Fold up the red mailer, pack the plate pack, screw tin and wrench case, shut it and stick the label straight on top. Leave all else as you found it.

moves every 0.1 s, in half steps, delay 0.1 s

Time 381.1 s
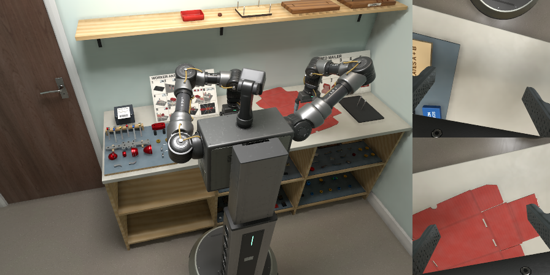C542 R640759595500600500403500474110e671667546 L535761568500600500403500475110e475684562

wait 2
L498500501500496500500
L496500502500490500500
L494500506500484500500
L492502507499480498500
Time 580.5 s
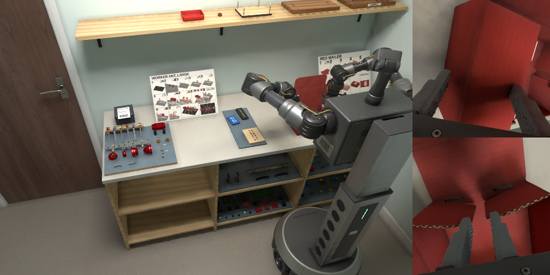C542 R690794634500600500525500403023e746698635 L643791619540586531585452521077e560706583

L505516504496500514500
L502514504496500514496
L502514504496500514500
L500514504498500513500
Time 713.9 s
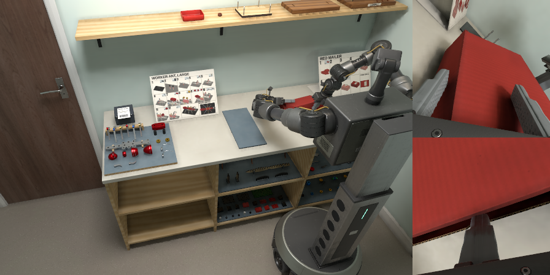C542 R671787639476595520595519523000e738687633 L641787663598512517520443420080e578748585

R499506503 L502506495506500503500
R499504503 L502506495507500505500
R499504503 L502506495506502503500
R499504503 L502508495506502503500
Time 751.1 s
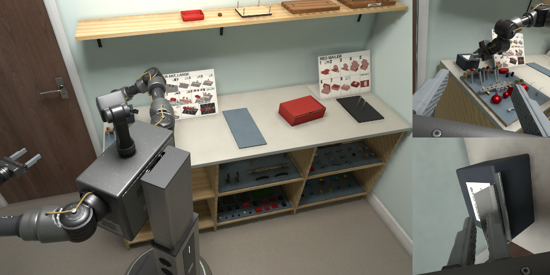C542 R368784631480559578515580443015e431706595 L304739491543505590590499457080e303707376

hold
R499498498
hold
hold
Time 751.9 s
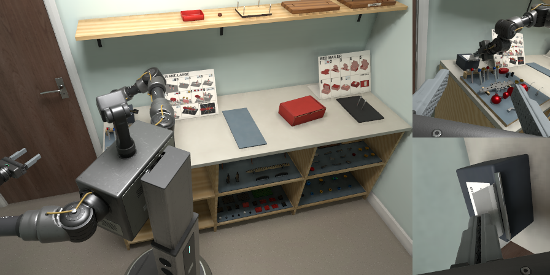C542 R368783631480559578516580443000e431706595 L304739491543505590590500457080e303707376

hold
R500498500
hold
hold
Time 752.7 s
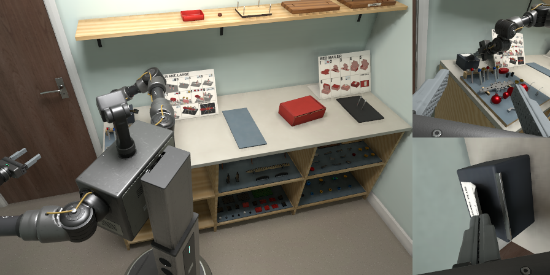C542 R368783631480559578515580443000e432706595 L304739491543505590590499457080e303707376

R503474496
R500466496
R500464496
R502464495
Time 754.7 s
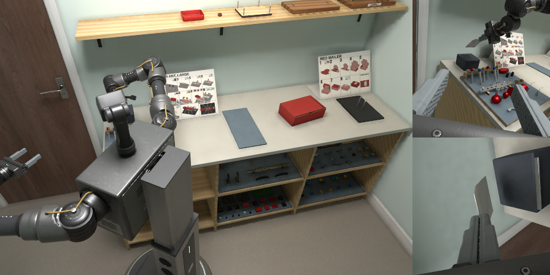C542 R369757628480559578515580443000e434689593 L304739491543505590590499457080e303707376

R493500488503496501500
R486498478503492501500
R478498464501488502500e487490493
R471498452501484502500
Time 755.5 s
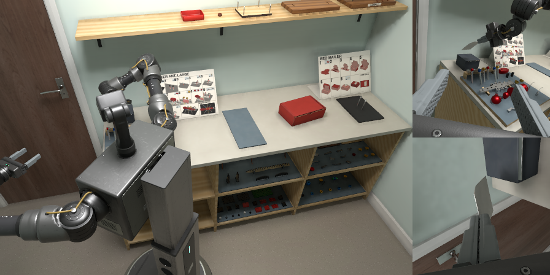C542 R359757612464557574524582448000e427684590 L304739491543505590590499457080e303707376

R455496431503474501500
R455496431501474502500
R454494434501476502500
R454496434501476502500e472494486
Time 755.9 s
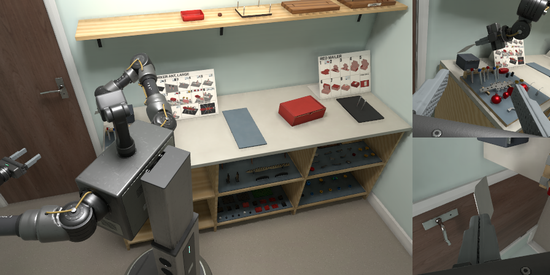C542 R350756597450556567533583455000e421683587 L304739491543505590590499457080e303707376

R456498433501474502500
R455498431502474504500
R457498430502474504500
R457500430501474502500
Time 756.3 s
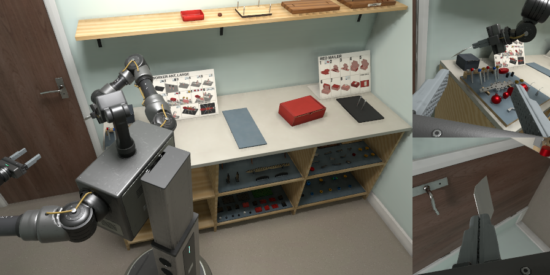C542 R340755583438554557539584462000e415682585 L304739491543505590590500457080e303707376

R459498434501474502500
R459496434501474502500
R459498429501474502500
R459498426502474504500
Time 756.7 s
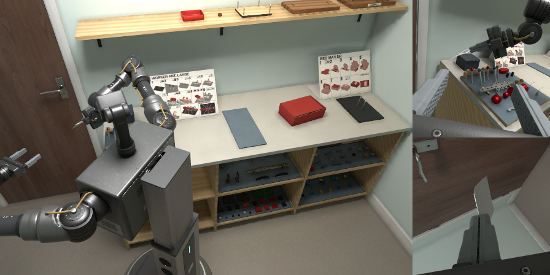C542 R330755567427553544545585472000e409685583 L304739491543505590590500457080e303707376

R458498427504474503500
R459498429501476502500
R462496434501478502500e482510492
R468498442501480502500
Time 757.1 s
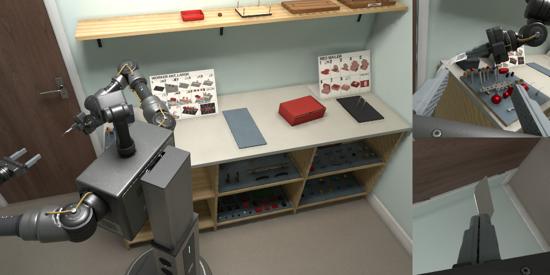C542 R322755554421551533547586480000e405688581 L304739491543505590590499457080e303707376

R477496453501484502500
R487498468501488502500
R495498482
R499500494
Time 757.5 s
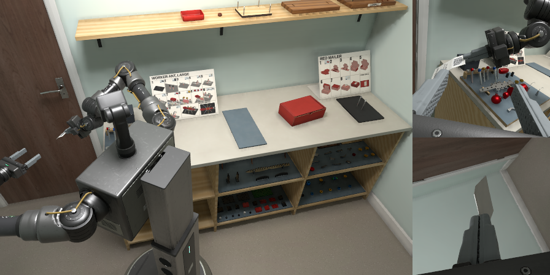C542 R318754546417550525548587487000e402690580 L304739491543505590590499457080e303707376

hold
hold
B500500501
B498500507
B493500518
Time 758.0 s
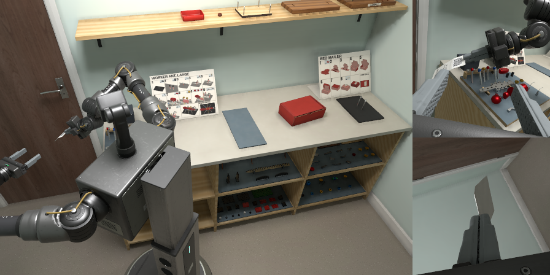C542 R318754545417550525548587486000e402690580 L304739491543505590590499457080e303707376

B488500531
R502496495 L502498492 B483499543
R501496493 B478499554
B474499563
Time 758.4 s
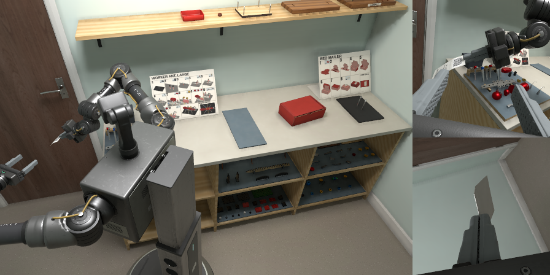C542 R313755534415550518549587490000e395690575 L304739479536505593593499464080e312707363

B472498569
L502498499 B471498576
R500498500 B469498580
R501498497 B468498578
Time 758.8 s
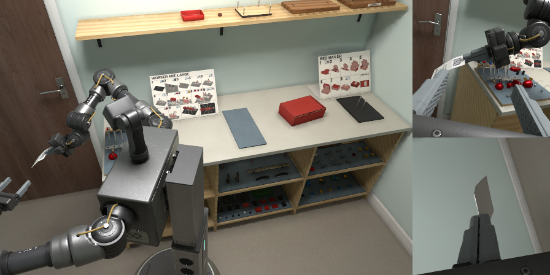C542 R307755497413550498550587502000e374690554 L310739441514505599599499486080e349707328

B468498578
B470498576
B472498571
B475498562
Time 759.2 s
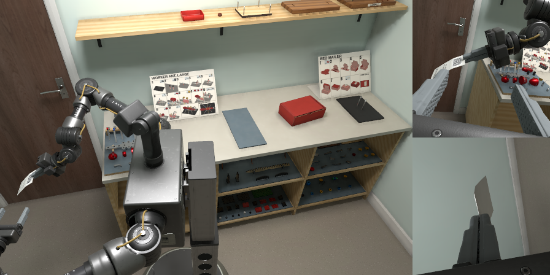C542 R308754466415550481548587512000e364690537 L323739411494505600600500506080e378707310

B479499551
R499500503 L497500504 B484499539
R498502505 L497500506 B488499529
R498502505 B493499517
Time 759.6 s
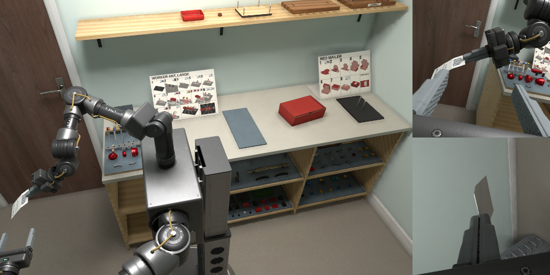C542 R314754441419550468546587519000e358689521 L337738390478505597598500522080e407707299

R497502504 L497500504 B497500506
B495500500
B489500499
B482500500
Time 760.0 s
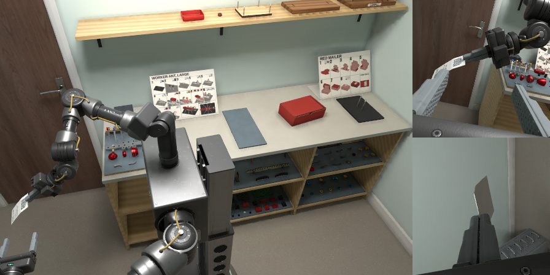C542 R315755437420550466546587521000e358690518 L340739387475505597597499525080e413707298

B476500500
B469500499
B464500499
R501500502 B458500499
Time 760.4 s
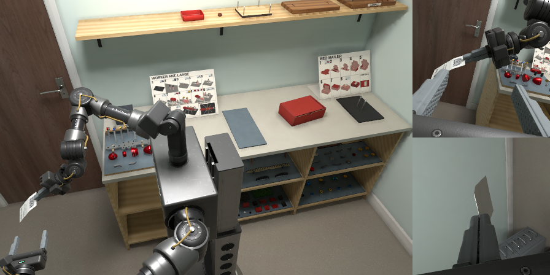C542 R325754440420550466545587521000e367690521 L349738389475505597597500525080e423707300

B453500500
B448500500
B443500501
B438500500
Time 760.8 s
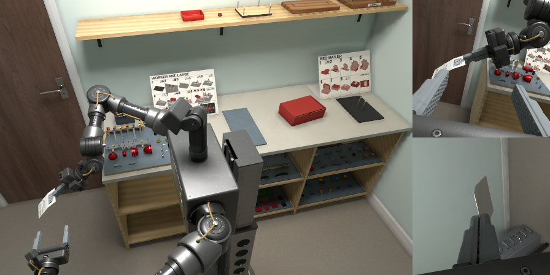C542 R343755445421550466546587521000e386690526 L367739395475505597597499525080e441707305

B435500500
B433500500
B429500501
B427500501
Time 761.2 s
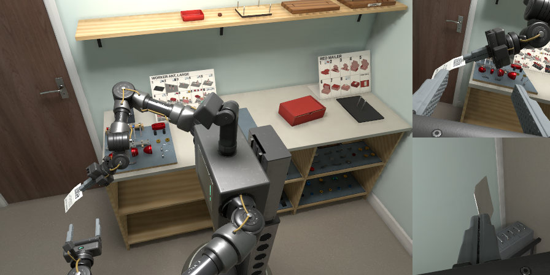C542 R370754452420550466546587521000e412690533 L394739402475505597597499525080e468707312

B425499501
B425499501
B424500499
B424500498
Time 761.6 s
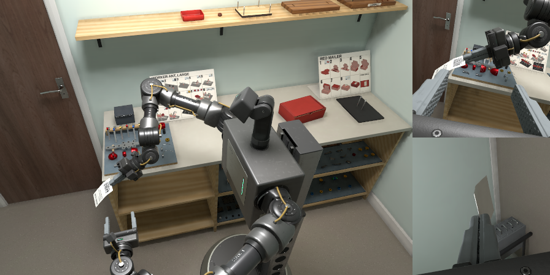C542 R400754459421550465545587521000e441690540 L424738409475505597597500526080e498707320

B426500500
B427500501
B427500500
B431500501
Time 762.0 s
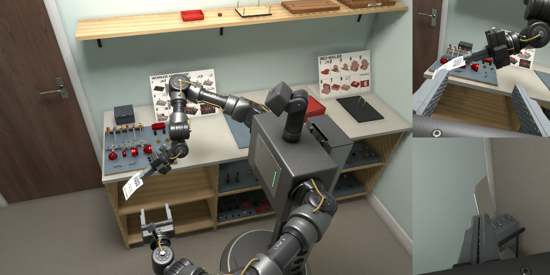C542 R430755468421550465545587521000e472690549 L455739418475505597597499525080e529707329

B434500501
B436500501
B441500500
B445500500
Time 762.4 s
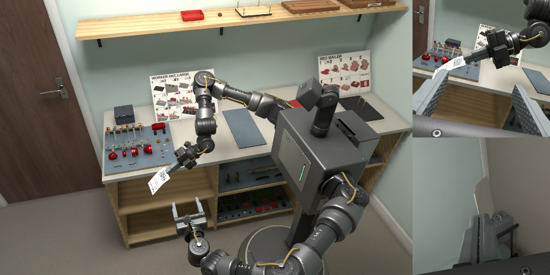C542 R458754475421550465545587521000e499690556 L482738425475505597597500525080e556707336

B450500500
B455500501
B460500501
B466500500
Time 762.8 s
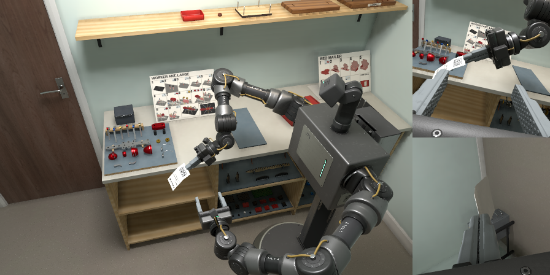C542 R479754481421550465545587521000e520690562 L503738431475505597597500526080e577707342

B472500500
B478500500
B485500500
B491500500
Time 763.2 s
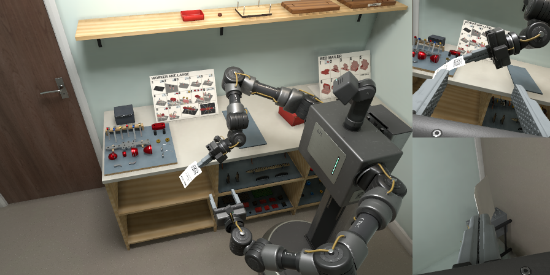C542 R492754484421550465545587521000e533690566 L516738434474505597597500526080e591707346

hold
B500500496
B501500489
B501500481
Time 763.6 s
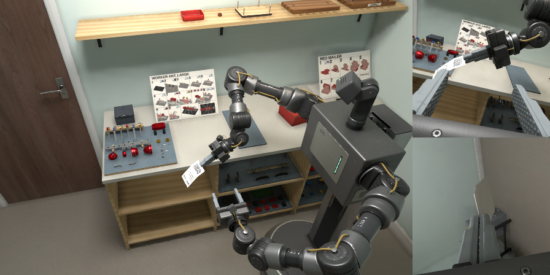C542 R493754486420550466545587521000e535690568 L517739436475505597597499525080e589707347

B500500474
R500498504 L500500504 B500500466
B500500459
B500500454
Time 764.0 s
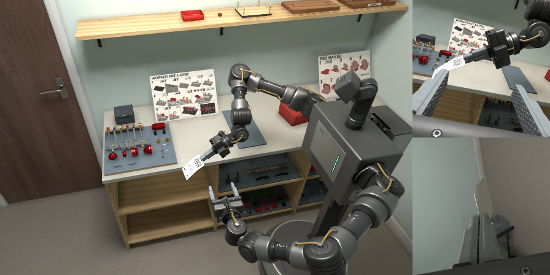C542 R493754498418550471547587517000e541690575 L514739445482505598598499518080e581707351

L499500503 B500500448
R501500502 B500500442
R502500504 B500500437
B500500431
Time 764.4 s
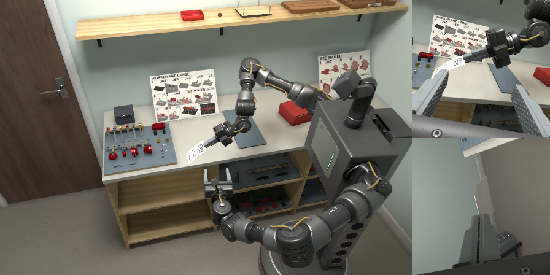C542 R497754522415550484549587510000e556690592 L510739467497505600600499503080e562707364

B500500428
B500500423
B500500420
B500500418
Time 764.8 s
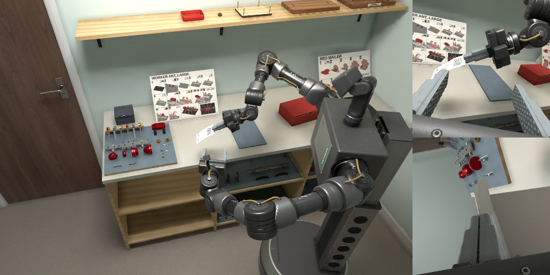C542 R510754555413550502550587500000e582690611 L510739499518505598598499482080e540707387

B500500416
R503500501 L503498501 B500500414
B500500413
B500500413
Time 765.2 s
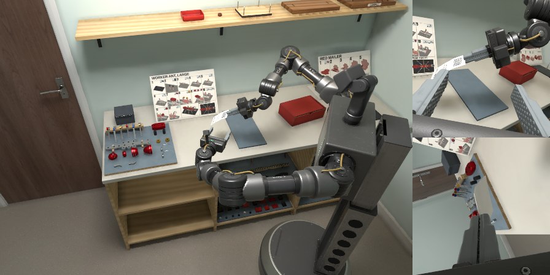C542 R532754588416550523548587487000e616690625 L519739534541505591591499459080e520707418

B500500414
B500500414
B500500414
L500500500 B500500416
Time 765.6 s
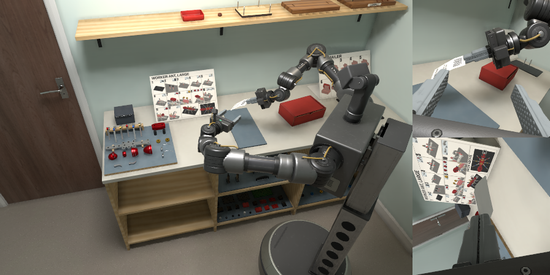C542 R567755619426550546543587474000e663690631 L540739571565505576576499435080e508707464

B500499420
B500499423
R499498498 B500499428
B500499433
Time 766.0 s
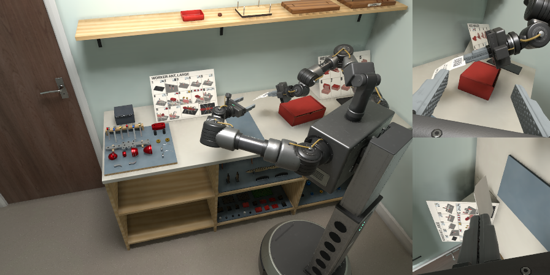C542 R598755635437550560537587466000e689690627 L561739593579505560561499420080e507707491

B500499437
L499500498 B500499442
B499499447
B499499454
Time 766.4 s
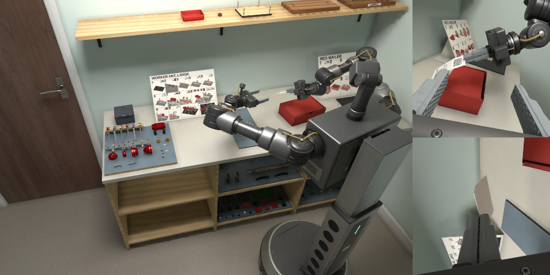C542 R631754644451550571529587459000e721690616 L586739611590505543543499410080e513707524

R497498499 L498498496 B500499460
B500499466
R497500499 B500499474
L497502499 B500499481
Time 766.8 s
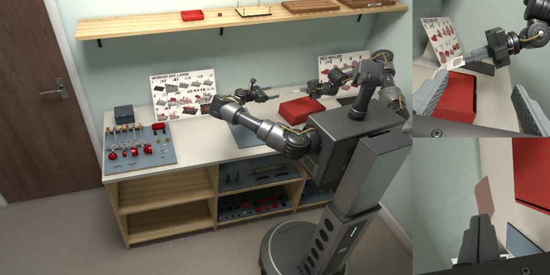C542 R647754645458550576525587457000e732690611 L599738617594505533533500406080e517707535

B500499488
R497500499 L497500499
hold
hold
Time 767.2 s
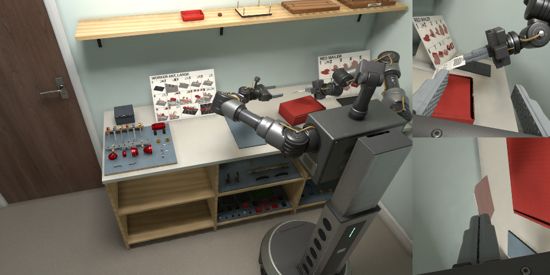C542 R654754646462550578523587456000e737690608 L604739619595505530530499405080e519707541

hold
R500500500
hold
hold
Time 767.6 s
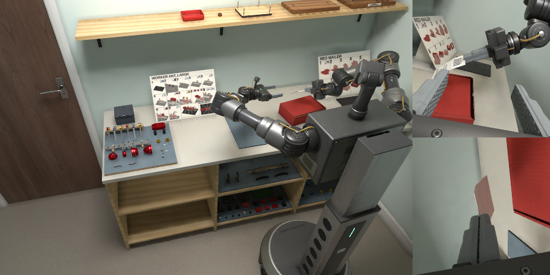C542 R653754646462550578523587456000e736690608 L604739619595505530530499405080e519707541

R502502499 B500500500
R504506500
R508512502501502502500
R509516504503502501500
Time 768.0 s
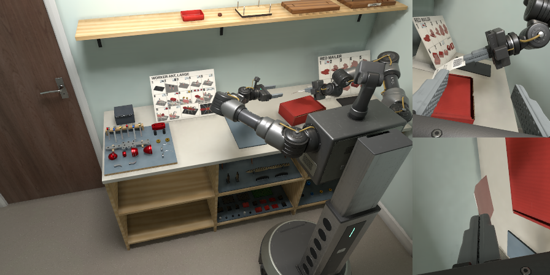C542 R654755646462550578523587456000e737690608 L604739619595505530530499405080e519707541

R510518506503502501500
R512520505
R513522507501502502500
R513522507503502501500
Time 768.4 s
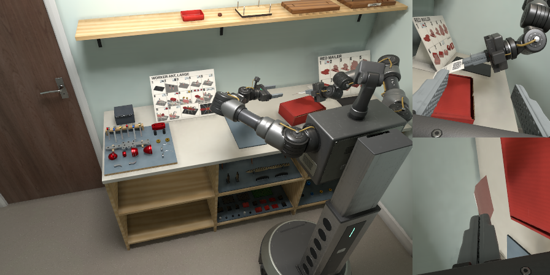C542 R656760647463548579521588457000e741697608 L604739619595505530530499405080e519707541

R515524506503504501500
R512526505
R512526505503502501500
R515526506504502503500
